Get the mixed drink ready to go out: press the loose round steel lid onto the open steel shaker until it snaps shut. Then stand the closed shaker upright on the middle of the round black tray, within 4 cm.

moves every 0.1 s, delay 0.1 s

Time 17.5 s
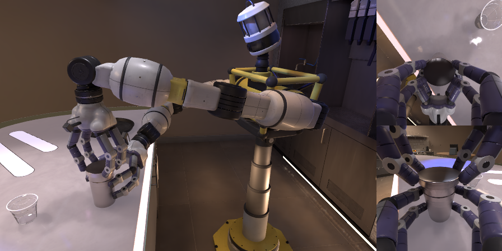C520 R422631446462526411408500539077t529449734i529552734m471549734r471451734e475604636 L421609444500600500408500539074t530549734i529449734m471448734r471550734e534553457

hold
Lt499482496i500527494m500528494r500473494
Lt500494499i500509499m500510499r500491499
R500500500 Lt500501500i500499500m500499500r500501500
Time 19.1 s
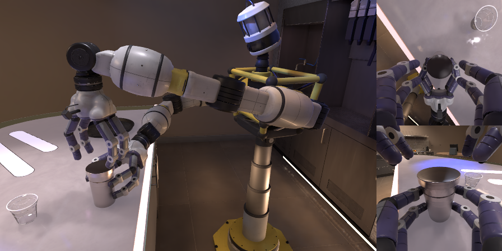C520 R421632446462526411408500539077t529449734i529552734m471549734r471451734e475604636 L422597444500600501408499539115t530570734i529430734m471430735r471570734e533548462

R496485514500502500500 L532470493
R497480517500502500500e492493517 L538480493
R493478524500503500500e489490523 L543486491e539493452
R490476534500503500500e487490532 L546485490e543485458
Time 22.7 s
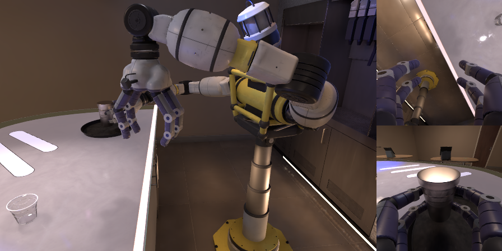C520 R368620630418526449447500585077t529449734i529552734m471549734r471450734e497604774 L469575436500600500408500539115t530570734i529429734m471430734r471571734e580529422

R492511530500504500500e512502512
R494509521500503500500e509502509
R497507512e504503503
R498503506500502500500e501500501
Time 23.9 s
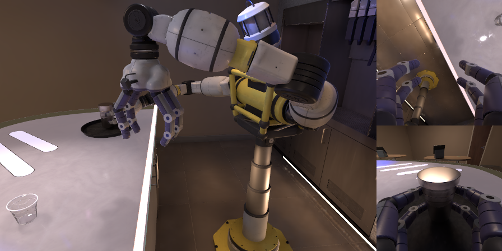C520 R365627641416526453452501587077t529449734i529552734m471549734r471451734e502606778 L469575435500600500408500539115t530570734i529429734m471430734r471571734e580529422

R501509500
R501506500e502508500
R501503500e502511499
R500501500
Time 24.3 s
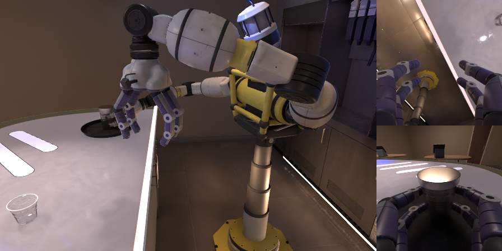C520 R365631641416526453451501587077t529449734i529552734m471549734r471451734e502609778 L469575435500600500408500539115t530570734i529429734m471430734r471571734e580529422

hold
R500501500
hold
hold
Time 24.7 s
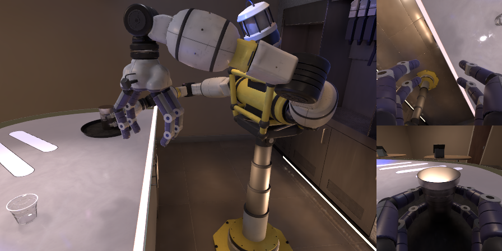C520 R365631641416526453452500587077t529449734i529552734m471549734r471451734e502610778 L469575435500600500408500539115t530570734i529429734m471430734r471571734e580529422

R500502500t500513497i500481496m500482496r500519496
Rt500501500i500499500m500499500r500501500
R500502500500500500500t500498500i500502500m500502500r500498500
Rt500496500i500504500m500504500r500496500
Rt500490500i500509500m500511500r500489500
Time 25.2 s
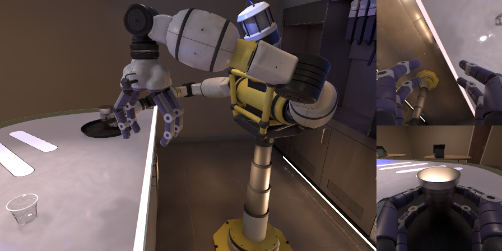C520 R365631641416526453452500587083t529446734i529555734m471552734r471448734e502610778 L469575435500600500408500539115t530570734i529429734m471430734r471571734e580529422

Rt500490500i500509500m500511500r500489500
Rt500495500i500505500m500507500r500493500
hold
R502500501t500490500i500510500m500512500r500489500
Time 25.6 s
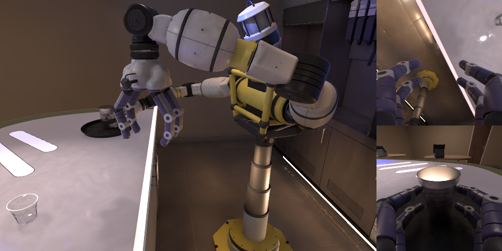C520 R365631641416526453452500587099t529438734i529562734m471562734r471438734e502610778 L469575435500600500408500539115t530570734i529429734m471430734r471571734e580529422

R506499503m500511500
R513498507m500509500
R519498511r500497500
R525495515
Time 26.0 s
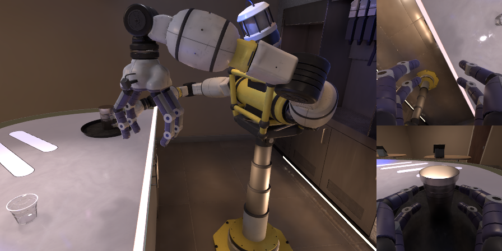C520 R369631643416526453452500588118t529428734i529572734m471572734r471428734e504610780 L469575435500600500408500539115t530570734i529429734m471430734r471571734e580529422

R530489517
R532482518
R529474516
R524472514
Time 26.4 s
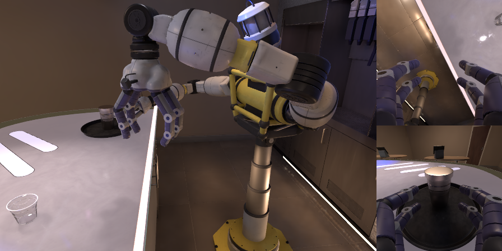C520 R383623651415525453452500588119t529428734i529572734m471573734r471428734e516604791 L469575436500600500408499539115t530570734i529429734m471430734r471571734e580529422

R518474510e515480514
R513479507
R508485505
R504491503
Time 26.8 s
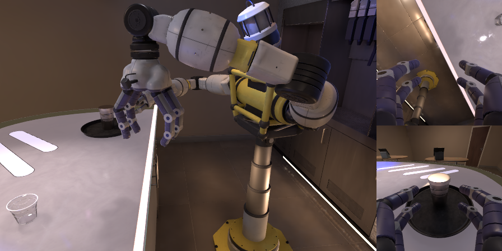C520 R390614655415526453452500588119t529428734i529572734m471573734r471428734e521598795 L469575435500600500408500539115t530570734i529429734m471430734r471571734e580529422

hold
R500500500
hold
hold
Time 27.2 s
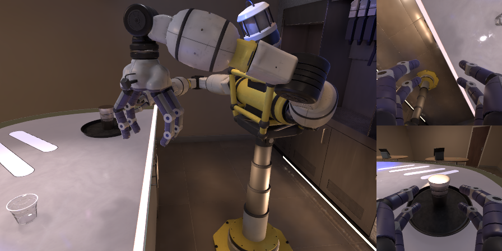C520 R390613655416526453452500587119t529428734i529572734m471573734r471428734e522597796 L469575435500600500408500539115t530570734i529429734m471430734r471571734e580529422

hold
hold
hold
hold
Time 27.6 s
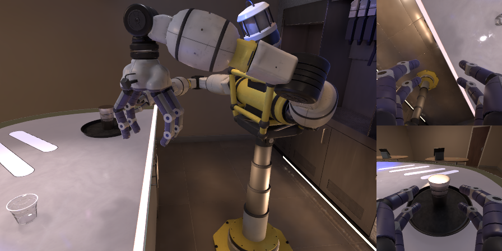C520 R390613655416526453452500587119t529428734i529572734m471573734r471428734e522597796 L469575435500600500408500539115t530570734i529429734m471430734r471571734e580529422

hold
hold
hold
hold
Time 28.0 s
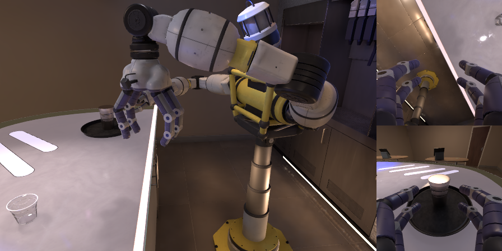C520 R390613655416526453452500587119t529428734i529572734m471573734r471428734e522597796 L469575435500600500408500539115t530570734i529429734m471430734r471571734e580529422

done
